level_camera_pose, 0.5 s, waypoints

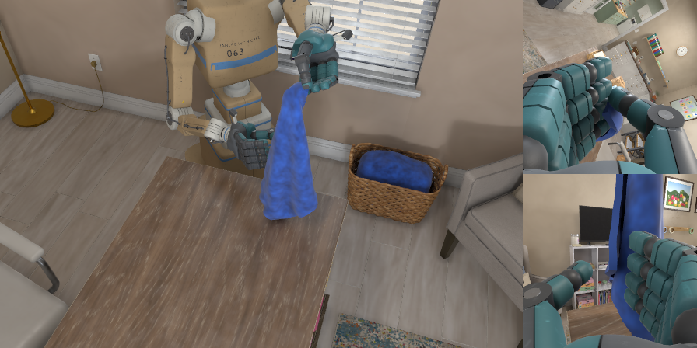R 33 1152 1187, 74 -28 -62, -64 -1 -77, 45, tips 0 -37 180, 43 33 183, 14 33 183, -14 33 183, -43 33 183. L 130 819 1089, -14 18 -97, -52 -85 -8, 0, tips 0 11 180, 43 -8 184, 14 -8 184, -14 -8 184, -43 -8 184. Camera 2145, 0 73 68, 100 0 0
R508788547574472438436499423045t500500500i500500500m500500500r500500500l500500500 L533705522486518403448415492000t500500500i500500500m500500500r500500500l500500500

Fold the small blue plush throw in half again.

R514785541574473438435499424041t500502500i500499501m500499501r500499501l500499501 Lt500475487i500510496m500510496r500511495l500510496
